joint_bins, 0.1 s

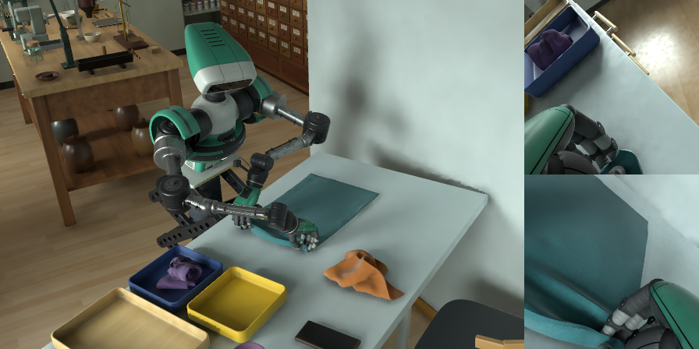R joints 85 45 -72 70 116 -73 -73, 600 -184 14, 0 9 -100, 2 100 9, 3, tips 17 41 122, 20 58 124, 4 59 124, -12 57 122, -28 59 109. L joints 90 10 -89 104 73 -57 3, 359 -184 14, 0 4 -100, 1 100 4, 2, tips 17 -43 121, 21 -60 124, 4 -61 124, -13 -58 122, -27 -60 110. Torso joints 141. Base. Camera 1496 -1370 1075, -58 66 -47, 77 63 -6

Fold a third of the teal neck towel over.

128 128 128 128 128 128 128 0 128 128 128 128 128 128 128 128 128 128 128 128 128 128 128 128 128 128 128 128 128 128 0 128 127 128 128 129 128 128 128 128 128 129 128 128 129 128 128 128 128 128
